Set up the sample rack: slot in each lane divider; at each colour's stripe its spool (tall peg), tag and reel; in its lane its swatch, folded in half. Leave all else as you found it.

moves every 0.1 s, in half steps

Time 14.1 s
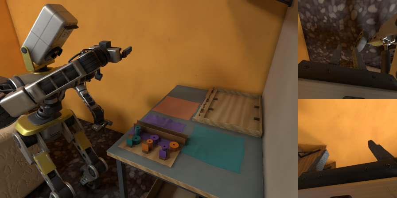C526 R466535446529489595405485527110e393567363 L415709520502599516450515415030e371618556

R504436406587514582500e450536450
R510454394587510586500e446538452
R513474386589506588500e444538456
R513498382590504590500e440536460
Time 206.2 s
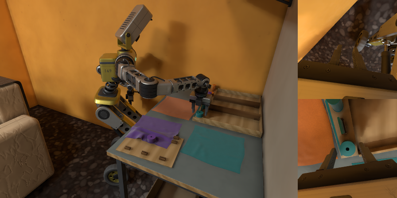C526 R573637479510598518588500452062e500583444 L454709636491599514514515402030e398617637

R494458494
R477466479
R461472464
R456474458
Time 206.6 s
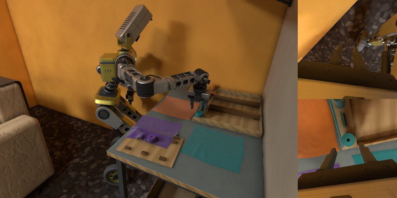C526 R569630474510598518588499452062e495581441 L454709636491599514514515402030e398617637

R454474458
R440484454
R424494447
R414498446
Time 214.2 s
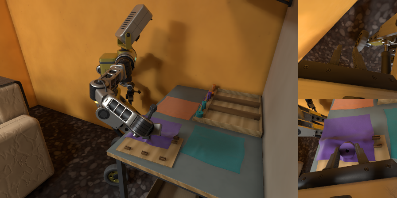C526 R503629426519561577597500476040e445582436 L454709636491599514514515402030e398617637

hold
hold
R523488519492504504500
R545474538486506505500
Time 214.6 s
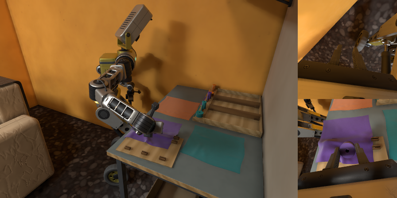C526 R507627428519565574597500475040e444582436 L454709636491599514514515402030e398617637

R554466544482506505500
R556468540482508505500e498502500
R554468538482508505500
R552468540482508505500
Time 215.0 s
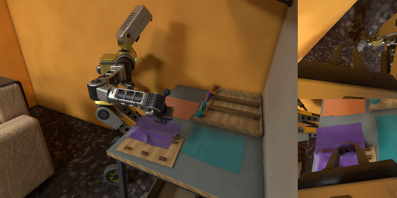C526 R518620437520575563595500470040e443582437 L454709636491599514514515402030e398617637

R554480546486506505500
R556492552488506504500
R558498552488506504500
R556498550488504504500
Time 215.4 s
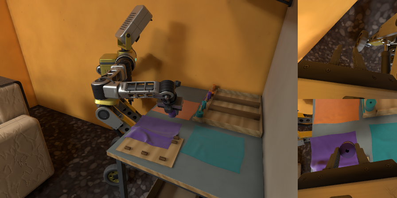C526 R530618448520582554594500465040e448581435 L454709636491599514514515402030e398617637

R558500552490504506500
R558500554490504506500
R558500554488504506500
R558500554488506504500
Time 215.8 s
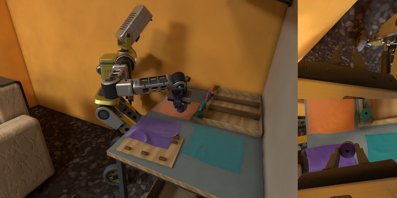C526 R543618460518587546593501463040e460579434 L454709636491599514514515402030e398617637

R558500554488506504500
R556500554490504504500
R556500554490504504500
R556500552488504506500e574488511
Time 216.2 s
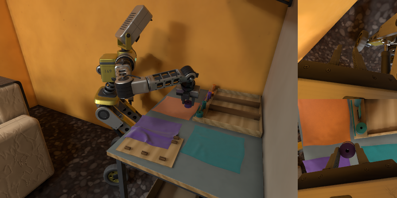C526 R555618472516591538591501459040e474579435 L454709636491599514514515402030e398617637

R558500552488506506500e577484517 Le502496498
R560500552488506504500
R558500554488504504500
R554498558490504506500
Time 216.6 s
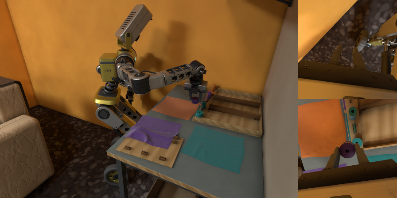C526 R567618484514595529590501456040e491576440 L454709636491599514514515402030e398617637

R552500556492504506500
R550500554494502504500
R548502554494502504500e564488543
R548504554496502506500e566486549
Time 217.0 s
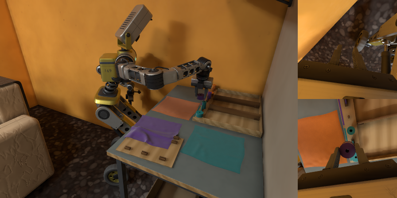C526 R578619496510596524589502454040e506574448 L454709636491599514514515402030e398617637

R550504554496502506500
R548504554496502506500
R546504556494502504500
R544504556496502504500
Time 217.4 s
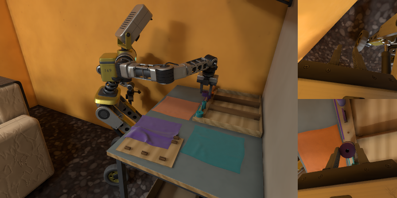C526 R588619508506598521588504453040e520573461 L454709636491599514514515402030e398617637

R530510543
R517518529
R509520520
R509522518
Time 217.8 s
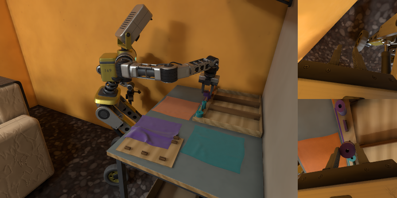C526 R592623514506598521588505452040e525574468 L454709636491599514514515402030e398617637

R508526510
R506532500
R502532498
R500532502
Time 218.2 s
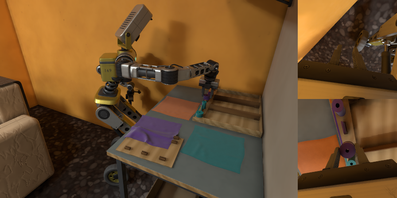C526 R593630515506598521588505453040e526577469 L454709636491599514514515402030e398617637

R500520502e502500502 Le500502500
hold
R500498500
hold
hold
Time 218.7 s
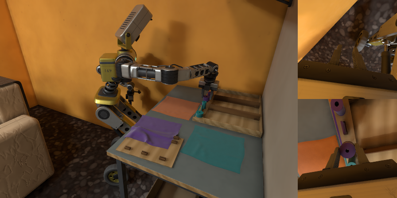C526 R593631515506598521588505452040e526577469 L454709636491599514514515402030e398617637

R500506500
R498510498
R498512498
R498512498
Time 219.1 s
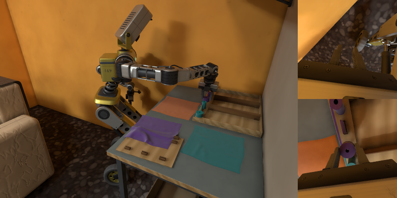C526 R592633515506598521588505452040e526578469 L454709636491599514514515402030e398617637

R500512500
R500512500
R500512500
R500510498
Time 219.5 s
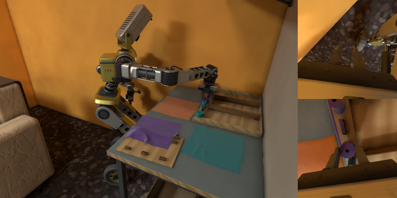C526 R592636515506598521588505452040e526579469 L454709636491599514514515402030e398617637

R500508498
R498510500
R498514500
R498512500498500502500
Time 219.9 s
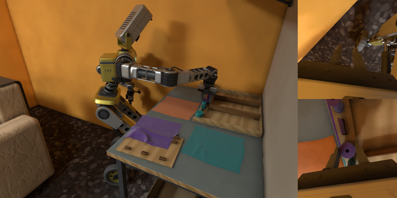C526 R592638515506598521588505452040e526580469 L454709636491599514514515402030e398617637

R498512500
R498512500
R498510500
hold
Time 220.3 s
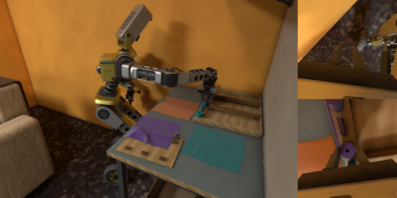C526 R592640515506598520588505452040e526581469 L454709636491599514514515402030e398617637

hold
R500500500500500500500
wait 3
R500500500500500500514
R500502500
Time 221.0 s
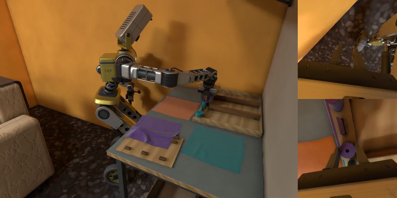C526 R592640515506598520588505452053e526581469 L454709636491599514514515402030e398617637

R498504500
hold
hold
hold
R500496500
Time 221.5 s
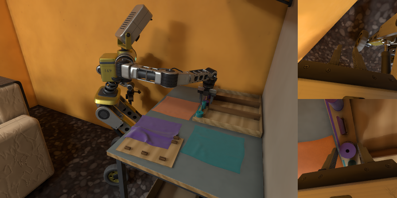C526 R592640515506598520588505452054e526581469 L454709636491599514514515402030e398617637

R500480500
R502462500
R502450502
R500444502
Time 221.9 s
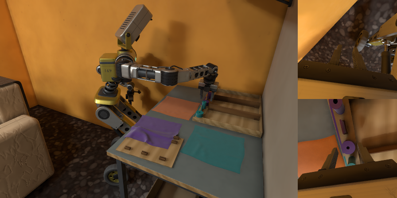C526 R592632515506598520588504452054e526579469 L454709636491599514514515402030e398617637

R498442504500500502500
R500444502
R502466502
R500488500
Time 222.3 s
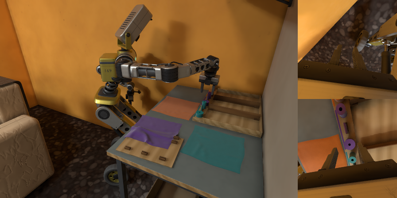C526 R592623515505598520588505452054e526574470 L454709636491599514514515402030e398617637

R500500500
hold
R500500498500502500496
R493494486500510498500
R483486471500518494500e472488461
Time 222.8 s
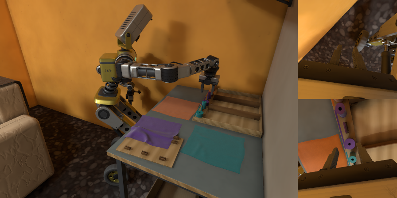C526 R592622514506598520586505450050e525574468 L454709636491599514514515402030e398617637

R479482467502522492500
R479484469502524494500
R481484471502524494500
R481484469500524494500
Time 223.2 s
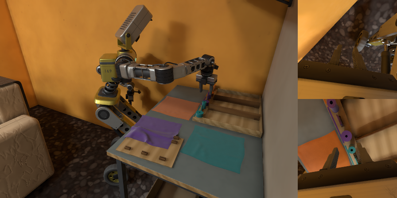C526 R587619507515597519576501435050e518572459 L454709636491599514514515402030e398617637

R478488459500528496500
R474494449502532496500
R470498445502532496500
R470498445502532496500
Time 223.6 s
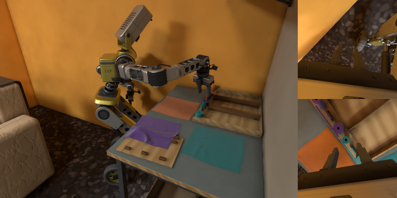C526 R582617497523596516560499420050e509573450 L454709636491599514514515402030e398617637

R470498447502532496500
R468500447502532496500e451500468
R468500445502534496500e447498470
R468500443502534496500
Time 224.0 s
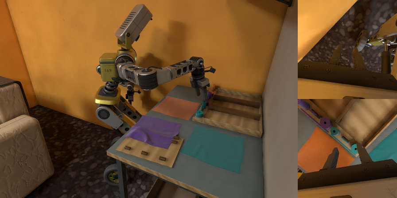C526 R575616485529595511538499408050e498573443 L454709636491599514514515402030e398617637

R466498441500532496500
R466494441500532496500
R466494445502532496500
R468496449502534496500
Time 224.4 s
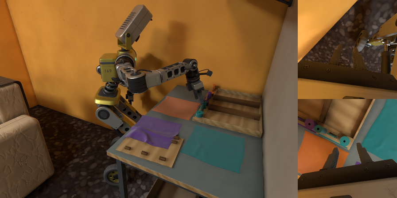C526 R568616473534594505515499401050e486575438 L454709636491599514514515402030e398617637

R468496447502534496500
R468496445502532496500
R470498439500532496500
R477502435498530498500
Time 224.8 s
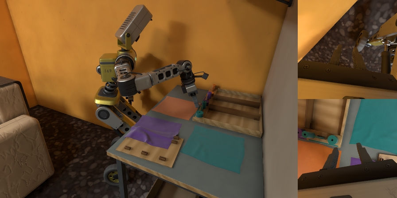C526 R562615461538593497490501401050e475577435 L454709636491599514514515402030e398617637

R477504435498530498500
R477504435498530498500
R475504437500530498500
R474504439500530496500
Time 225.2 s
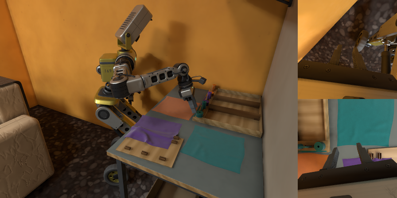C526 R557616447537592488468500405050e468579434 L454709636491599514514515402030e398617637

R474504439498530496500
R476502441498528498500
R486502461498520498500
R495502484
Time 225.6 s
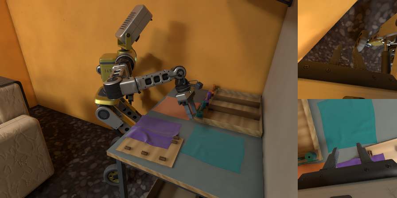C526 R552616435537591480450501413050e462579434 L454709636491599514514515402030e398617637

hold
hold
R520518489
R541538478
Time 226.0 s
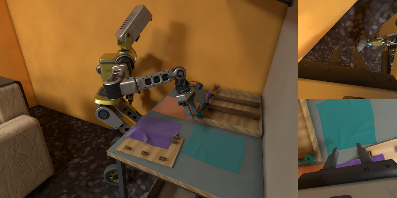C526 R553618434537591479450500414050e463579434 L454709636491599514514515402030e398617637

R549546472
R547542472500498500500
R547542472
R547544470
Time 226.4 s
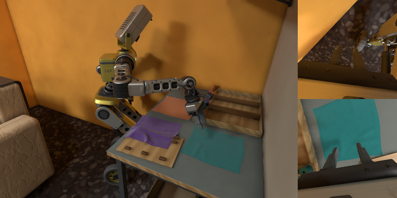C526 R564627428536591480451500413050e472579435 L454709636491599514514515402030e398617637

R545544468
R543542470e544496508
R533538477
R525532485
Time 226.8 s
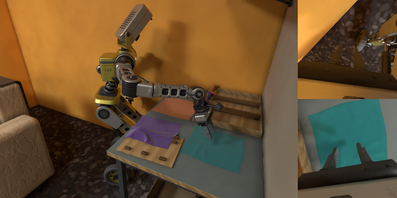C526 R573636422536591480451500413050e481579436 L454709636491599514514515402030e398616637

R519534487
R518532489
R512526492
R506518494
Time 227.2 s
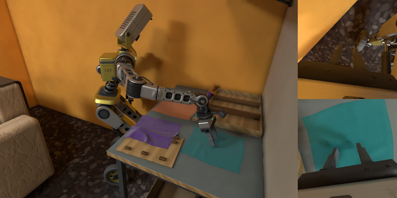C526 R576643420536591480451500413050e486580438 L454709636491599514514515402030e398616637

R502514496
R502512498
R500508498
hold
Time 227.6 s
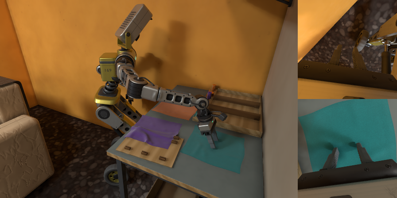C526 R577646419537591480451500413050e487581438 L454709636491599514514515402030e398616637

R500500500
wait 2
R500502500
R500504500
R500504500
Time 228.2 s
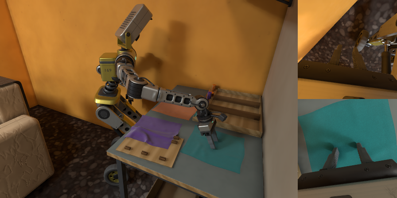C526 R577646419537591480451500413050e487581438 L454709636491599514514515402030e398616637

R500504500
R500506500
R500506500
R500506500
hold
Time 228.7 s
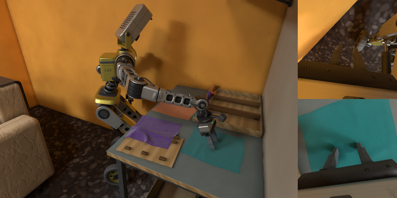C526 R577647419537591479451500413050e487581438 L454709636491599514514515402030e398616637

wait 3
R500506500500500502490
R500506500500500502490
R500504500500500500490
R500504498500500500490
